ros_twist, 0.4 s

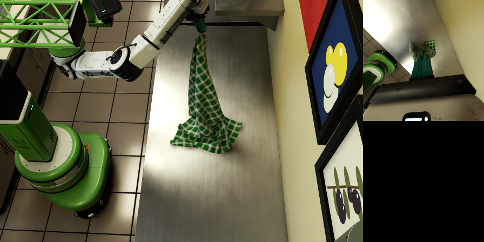R 844 51 1400, 27 3 -96, 89 -39 24, 3. Camera 870 -967 2339, -7 54 -84, 100 6 -5

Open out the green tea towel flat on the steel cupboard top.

twist: {linear: {x: -0.126, y: 0.085, z: -0.034}, angular: {x: -0.19, y: -0.03, z: 0.90}}
gripper: {position: 0.006}
